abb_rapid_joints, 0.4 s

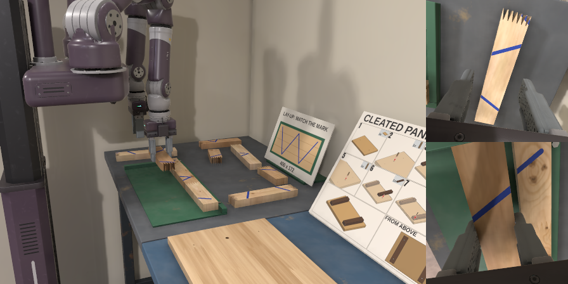R joints -46 51 32 106 0 -9 135, 254 9 72, 0 0 -100, 100 0 0, 42. L joints 13 3 90 93 -2 -6 -12, 226 229 101, 0 0 -100, 0 100 0, 58. Torso joints 881. Base. Camera -40 -1182 477, 36 89 -28, 93 -37 0
T_ROB_R: MoveAbsJ [-45.6,51.5,31.6,106.1,0.5,-9.0,135.3], vmax, fine, tool0;
T_ROB_R: g_MoveTo 42.3;
T_ROB_L: MoveAbsJ [13.5,3.4,90.3,92.7,-1.8,-6.5,-11.9], vmax, fine, tool0;
T_ROB_L: g_MoveTo 57.6;
Set_torso [881.2];
Set_base [0.0,0.0,0.0];

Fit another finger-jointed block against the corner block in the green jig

T_ROB_R: MoveAbsJ [-45.5,59.7,32.7,99.2,-0.5,-11.8,136.1], vmax, fine, tool0;
T_ROB_R: g_MoveTo 32.5;
Set_base [0.0,0.1,0.0];
